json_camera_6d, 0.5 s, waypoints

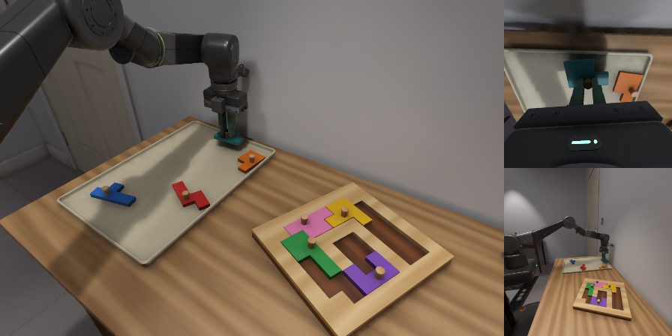R -69 -104 898, 2 80 60, 88 28 -39, 14. Base. Camera 513, -2 -80 -60
{"arm": {"position": [-0.069, -0.104, 0.898], "rotation": [0.482, -0.534, 0.695, 0.876, 0.280, -0.393], "gripper": 0.014}, "base": [0.000, 0.000, 0.000]}

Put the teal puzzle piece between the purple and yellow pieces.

{"arm": {"position": [-0.024, -0.090, 0.821], "rotation": [0.558, -0.513, 0.652, 0.829, 0.306, -0.469], "gripper": 0.000}, "base": [0.000, 0.000, 0.000]}
